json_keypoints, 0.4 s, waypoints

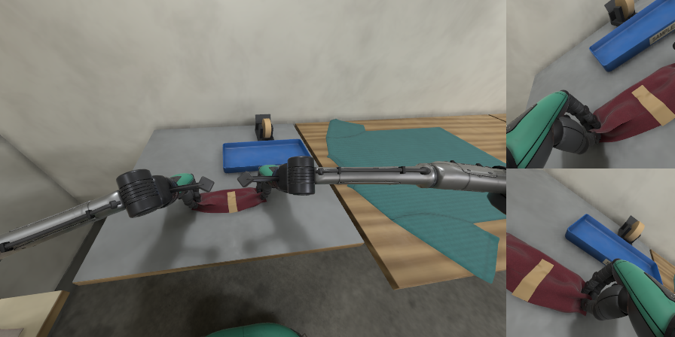R 493 -91 17, 4 12 -99, 100 5 5, 1, tips 16 36 125, 24 54 126, 7 51 126, -9 40 66, -21 39 59. L 484 112 16, 4 -11 -99, -100 -1 -4, 1, tips 16 -35 125, 24 -50 125, 6 -53 125, -10 -40 66, -22 -39 59. Base. Camera 175 -11 431, 71 -11 -69, -12 -99 3
{"right": {"points": [488.5, -104.7, 135.6, 482.8, -91.1, 16.0, 503.8, -90.0, 17.0], "thumb": [15.7, 36.1, 125.4], "index": [23.6, 53.6, 125.7], "middle": [6.6, 50.8, 125.8], "ring": [-9.4, 40.1, 66.0], "little": [-21.0, 38.6, 59.4]}, "left": {"points": [478.6, 125.0, 135.1, 472.9, 111.7, 15.5, 494.2, 111.9, 16.4], "thumb": [15.8, -35.0, 124.8], "index": [23.8, -49.8, 125.3], "middle": [6.4, -52.8, 125.3], "ring": [-10.2, -40.0, 65.8], "little": [-21.6, -38.7, 59.4]}, "base": [0.0, 0.0, 0.000]}

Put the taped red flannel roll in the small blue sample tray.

{"right": {"points": [489.7, -105.8, 133.4, 484.4, -92.1, 13.9, 504.4, -91.1, 14.8], "thumb": [16.1, 49.6, 121.6], "index": [23.6, 47.6, 124.7], "middle": [5.5, 43.9, 123.3], "ring": [-9.9, 40.2, 64.9], "little": [-20.9, 39.1, 58.4]}, "left": {"points": [480.9, 125.2, 133.2, 475.9, 112.1, 13.6, 495.8, 112.2, 14.4], "thumb": [15.4, -44.7, 122.9], "index": [23.1, -44.8, 124.3], "middle": [6.0, -47.3, 124.2], "ring": [-10.3, -39.9, 65.8], "little": [-20.8, -38.8, 58.7]}}
